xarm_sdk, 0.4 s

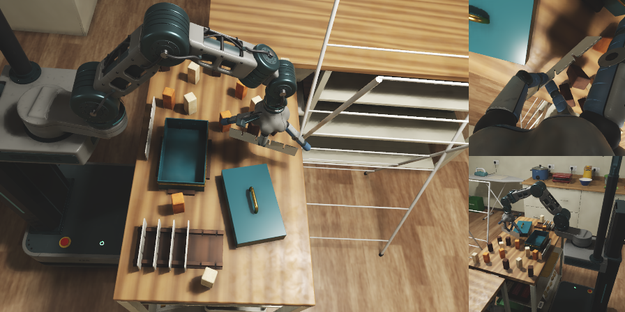R 672 -14 103, 1 -1 -100, 30 95 0, 0, tips 0 -9 158, 129 0 133, 0 8 157, -129 0 133. Base. Camera 492 -594 1011, 9 49 -87, 100 0 10
arm.set_servo_cartesian([671.8, -13.8, 102.6, -179.8, 0.9, 162.6])
arm.set_gripper_position(0)
arm.move_thumb(0.0, -9.3, 158.0)
arm.move_index(128.6, 0.0, 133.5)
arm.move_middle(0.0, 7.7, 156.7)
arm.move_ring(-128.6, 0.0, 133.5)
base.move(0.0, 0.0, 0.0)

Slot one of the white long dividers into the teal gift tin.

arm.set_servo_cartesian([625.9, -20.2, 123.9, -179.8, 1.6, 145.4])
arm.move_thumb(0.0, -1.8, 154.2)
arm.move_index(129.0, 0.0, 133.2)
arm.move_middle(0.0, -4.1, 149.8)
arm.move_ring(-129.0, 0.0, 133.2)
base.move(0.3, 0.0, 0.0)
